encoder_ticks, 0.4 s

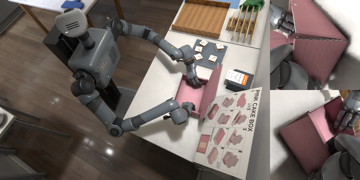R joints 36 32 -26 93 62 -73 -64, 648 -114 828, 41 -5 -91, -4 100 -7, 8, tips 15 38 123, 25 63 124, 6 62 123, -14 59 120. L joints 28 42 -32 102 59 -46 -64, 663 130 830, 68 0 -73, -3 100 -2, 8, tips 16 -41 123, 25 -65 124, 6 -67 124, -15 -68 121. Torso joints 581. Base. Camera 563 -433 1768, -28 37 -89, 93 32 -17
2460,2409,1751,3107,2757,1217,1320,8,15,38,123,25,63,124,6,62,123,-14,59,120,2367,2527,1689,3212,2714,1522,1315,8,16,-41,123,25,-65,124,6,-67,124,-15,-68,121,581,0,0,2048

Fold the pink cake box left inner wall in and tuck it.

2392,2433,1843,3251,2748,1271,1391,26,15,24,123,26,73,124,6,72,124,-15,70,120,2465,2567,1751,3176,2954,1385,1258,27,17,-26,122,26,-75,124,6,-77,124,-16,-78,121,581,0,0,2048
